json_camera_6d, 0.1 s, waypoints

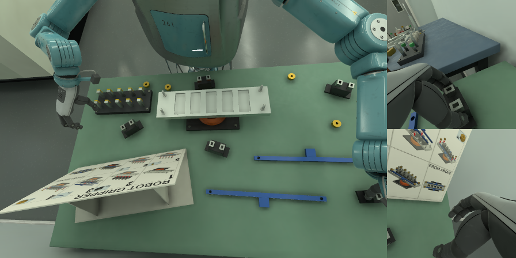R -369 -42 659, 13 36 92, -60 77 -21, 63, tips 15 8 125, 21 86 125, 4 86 125. L 536 188 543, 15 68 72, -99 12 10, 49, tips 15 -14 124, 21 -79 125, 4 -79 125. Base. Camera 678, -13 -36 -92
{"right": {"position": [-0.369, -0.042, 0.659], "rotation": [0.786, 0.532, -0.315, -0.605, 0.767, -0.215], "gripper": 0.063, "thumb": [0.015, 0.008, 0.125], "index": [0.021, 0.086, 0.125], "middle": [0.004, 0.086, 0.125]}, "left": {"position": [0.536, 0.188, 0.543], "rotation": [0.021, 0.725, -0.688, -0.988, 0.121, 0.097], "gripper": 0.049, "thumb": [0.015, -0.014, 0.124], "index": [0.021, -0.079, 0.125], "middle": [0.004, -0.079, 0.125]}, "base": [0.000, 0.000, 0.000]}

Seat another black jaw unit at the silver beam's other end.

{"right": {"position": [-0.369, -0.043, 0.658], "rotation": [0.788, 0.530, -0.314, -0.603, 0.768, -0.216], "gripper": 0.063, "thumb": [0.015, 0.008, 0.125], "index": [0.021, 0.086, 0.126], "middle": [0.004, 0.086, 0.125]}, "left": {"position": [0.535, 0.186, 0.536], "rotation": [0.022, 0.719, -0.695, -0.988, 0.121, 0.093], "gripper": 0.034, "thumb": [0.017, -0.040, 0.120], "index": [0.021, -0.062, 0.123], "middle": [0.004, -0.071, 0.123]}, "base": [0.000, -0.001, 0.000]}
